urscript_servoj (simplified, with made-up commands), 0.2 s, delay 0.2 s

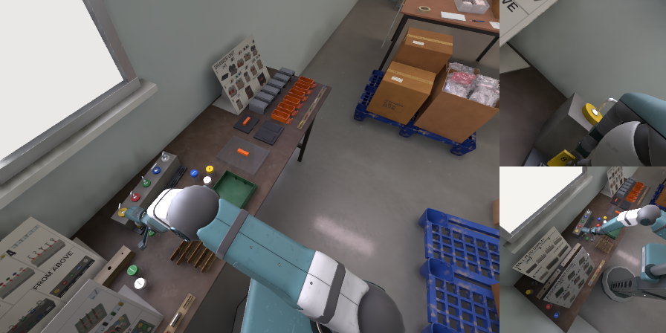R joints -74 70 80 -22 0, 241 681 70, 7 25 -97, 27 93 26, 0, tips 15 39 125, 17 52 126, 6 44 67. Torso joints 768. Base. Camera 11 189 910, 56 12 -82, 21 -98 0
servoj([-1.2898, 1.2270, 1.3928, -0.3835, 0.0039])
rq_move(255)
set_thumb([0.015, 0.039, 0.125])
set_index([0.017, 0.052, 0.126])
set_middle([0.006, 0.044, 0.067])
set_torso([0.768])
set_base([0.000, 0.000, 0.0000])

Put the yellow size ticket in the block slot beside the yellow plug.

servoj([-1.2878, 1.2398, 1.3822, -0.3858, 0.0027])
rq_move(254)
set_thumb([0.016, 0.045, 0.122])
set_index([0.018, 0.046, 0.124])
set_base([0.000, 0.000, 0.0005])
